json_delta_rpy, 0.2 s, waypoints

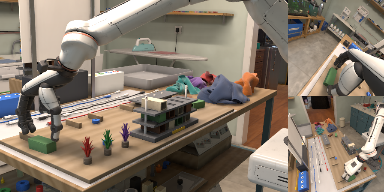R 684 444 918, 0 0 -100, 100 9 0, 83, tips 22 14 177, 34 118 178, 9 119 178, -14 57 94, -30 56 85. Base. Camera -74 975 1233, 59 -78 -23, -79 -61 3

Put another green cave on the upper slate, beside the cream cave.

{"arm": {"position": {"x": -0.5, "y": -0.1, "z": -7.4}, "rotation": {"roll": 0.0, "pitch": 0.0, "yaw": -0.2}, "thumb": {"thumb_x": -0.4, "thumb_y": -0.7, "thumb_z": 0.0}, "index": {"index_x": 0.0, "index_y": -0.6, "index_z": 0.0}, "middle": {"middle_x": 0.1, "middle_y": 0.4, "middle_z": -0.1}, "ring": {"ring_x": 0.0, "ring_y": -0.1, "ring_z": 0.3}, "little": {"little_x": 0.6, "little_y": -0.2, "little_z": -0.2}}, "base": {"forward": -0.1, "left": 0.0, "turn_left": 0.0}}
